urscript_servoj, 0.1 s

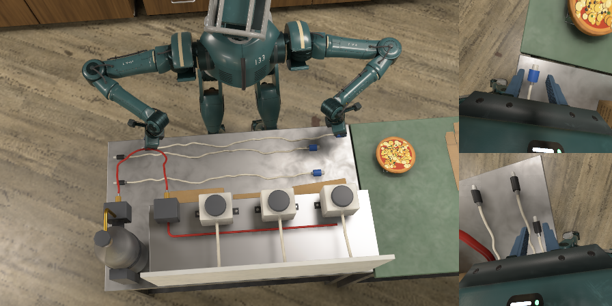R joints 91 88 -97 138 -108 103 -39, 287 -399 69, -1 -37 -93, -100 4 0, 29. L joints 105 81 -111 136 73 -101 143, 309 378 72, 1 37 -93, 100 -2 0, 44. Torso joints 314. Base. Camera 1005 -98 1804, -35 1 -94, 10 100 -2
servoj([1.5812, 1.5328, -1.6936, 2.4016, -1.8918, 1.7950, -0.6792]) # right
rq_move(187) # right
servoj([1.8279, 1.4079, -1.9430, 2.3682, 1.2814, -1.7645, 2.4929]) # left
rq_move(152) # left
set_torso([0.314])
set_base([0.000, 0.000, 0.0000])

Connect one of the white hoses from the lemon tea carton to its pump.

servoj([1.5272, 1.5277, -1.7358, 2.3974, -1.9589, 1.7351, -0.6564]) # right
servoj([1.8001, 1.3886, -2.0125, 2.3572, 1.2199, -1.7003, 2.5232]) # left
set_torso([0.316])
set_base([0.000, 0.000, 0.0001])
